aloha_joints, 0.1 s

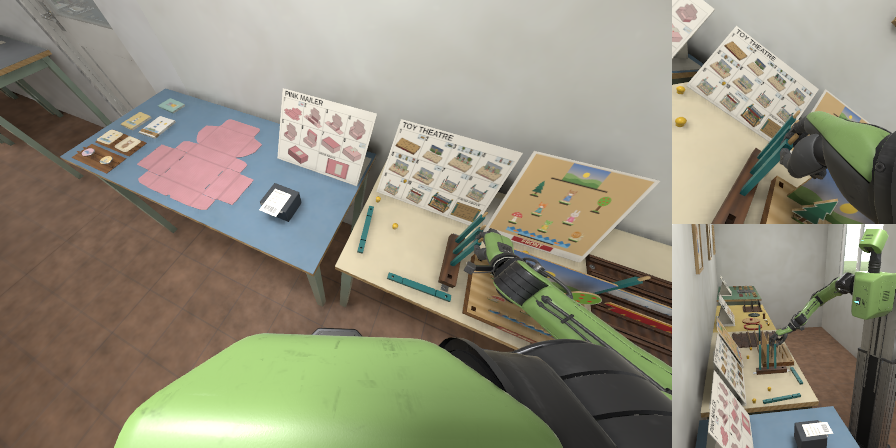R joints -33 61 122 -53 75, 391 -399 981, 20 -9 -98, 90 -39 22, 14, tips 20 62 114, 21 84 126, 4 98 125, -9 33 67. Torso joints 847. Base. Camera 117 2 1586, 51 2 -86, 3 -100 0
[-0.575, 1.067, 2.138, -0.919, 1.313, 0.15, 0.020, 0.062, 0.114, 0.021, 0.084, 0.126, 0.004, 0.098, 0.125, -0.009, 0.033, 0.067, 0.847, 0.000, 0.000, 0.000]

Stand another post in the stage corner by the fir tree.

[-0.578, 1.075, 2.140, -0.920, 1.321, 0.00, 0.022, 0.072, 0.106, 0.021, 0.073, 0.125, 0.004, 0.099, 0.125, -0.009, 0.033, 0.067, 0.852, 0.000, 0.000, 0.000]
